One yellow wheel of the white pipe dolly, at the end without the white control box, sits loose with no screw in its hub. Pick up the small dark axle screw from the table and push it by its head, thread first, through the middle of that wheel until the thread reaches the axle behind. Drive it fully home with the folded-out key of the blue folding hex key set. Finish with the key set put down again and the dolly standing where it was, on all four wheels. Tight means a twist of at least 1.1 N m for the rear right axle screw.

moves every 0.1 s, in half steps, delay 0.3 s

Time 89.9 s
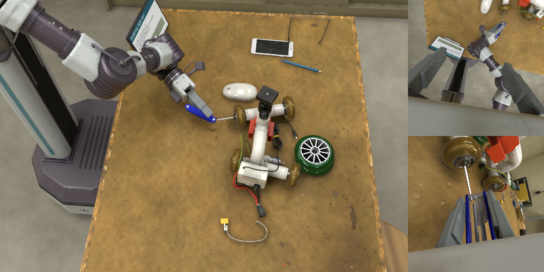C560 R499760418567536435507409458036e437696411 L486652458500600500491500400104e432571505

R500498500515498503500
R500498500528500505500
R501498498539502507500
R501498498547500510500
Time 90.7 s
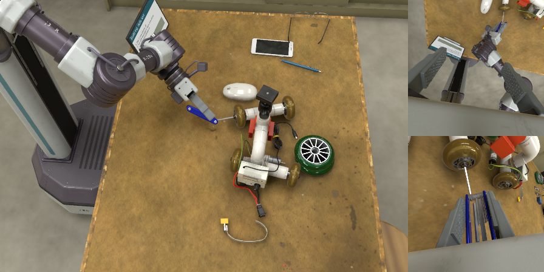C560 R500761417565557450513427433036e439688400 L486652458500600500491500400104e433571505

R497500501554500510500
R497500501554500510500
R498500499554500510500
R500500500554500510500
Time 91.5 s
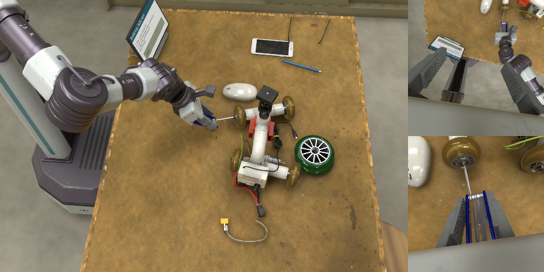C560 R500762416554584504518493402036e431665371 L486652458500600500491500400104e432571505

R500500500552502509500
R500500500554502510500
R499502502552502509500
R499502502552500509500
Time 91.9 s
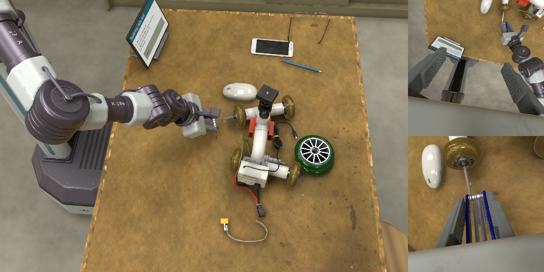C560 R499763416548580535518531406036e423666365 L486652458500600500491500400104e433571505

R498502503552500509500
R498500503549500509500
R499500504542502509500
R499500504534502506500
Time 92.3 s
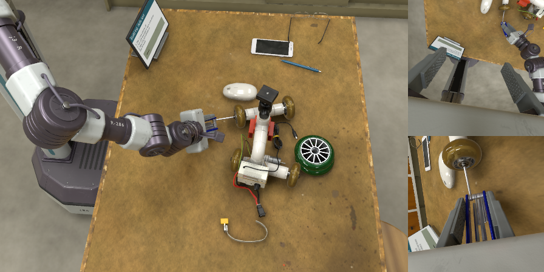C560 R500764416543565563514564424036e420672365 L486652458500600500491500400104e433571505

R497498505524500504500
R491498503
R487496501500500500500
R486496500496500499500
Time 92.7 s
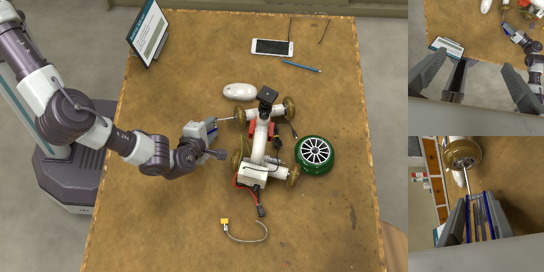C560 R500764417541546579510583446036e421682372 L486652458500600500491500400104e433571505

R487496498491500499500
R488496499481500496500
R490496500466500494500
R494492501442500489500
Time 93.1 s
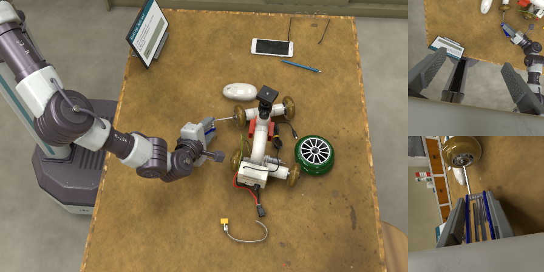C560 R498764416541546579510584446036e420683372 L486652458500600500491500400104e432571505

R496492499422500486500
R497490501410500483500
R494490501405500484500e540458508
R496490502405500484500e563478536
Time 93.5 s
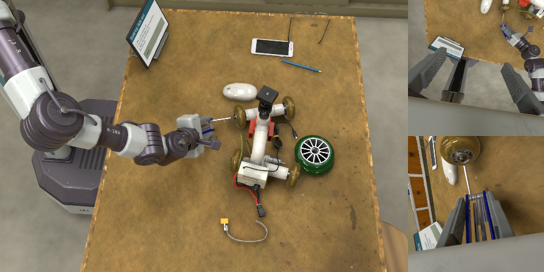C560 R497764416544565562514563424036e418675365 L486652458500600500491500400104e433571505

R498490503400500483500e583498563
R499492502400500483500
R501488506400500480500e580572627
R504488508398500479500e542626645
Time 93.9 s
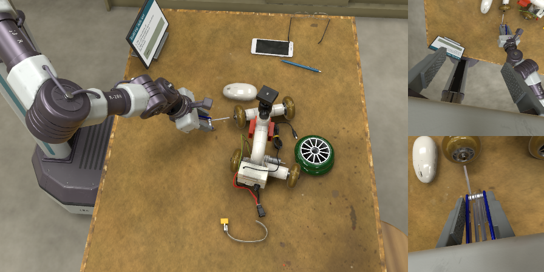C560 R496762416553584512518502402036e424666365 L486652458500600500491500400104e433571505

R502490511403502480500e501652651
R494496513415502483500e486626638
R489500512434502487500e492578608
R494498508455502491500e501536573
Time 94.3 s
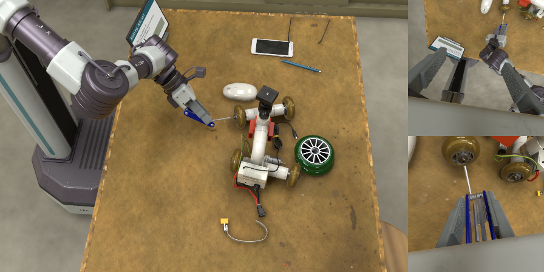C560 R497760416563565458515437424036e438678386 L486652458500600500491500400104e432571505

Re503514538
R496500502494500498500
hold
hold
